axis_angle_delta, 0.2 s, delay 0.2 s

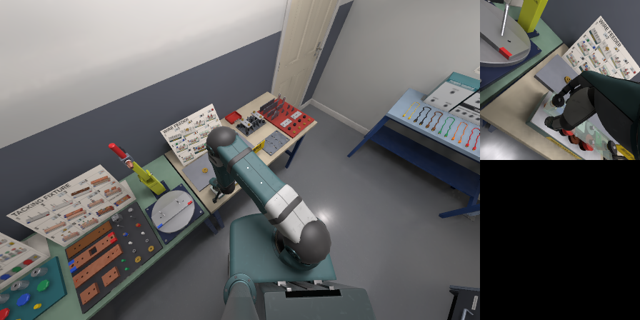R 403 308 103, 0 0 -100, 76 65 0, 34, tips 15 14 124, 15 82 126, 7 44 74. Base. Head -2 57. Camera 10 172 1043, 54 -1 -84, -3 -100 0

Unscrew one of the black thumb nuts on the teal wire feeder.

position: 1.0 0.8 0.2; rotation: 0.45 0.87 0.19 0.1; gripper: 3.1; thumb: 0.0 -0.1 0.0; index: 0.1 -0.6 -0.1; middle: 0.0 0.0 -0.1
base: 0.0 0.0 0.0
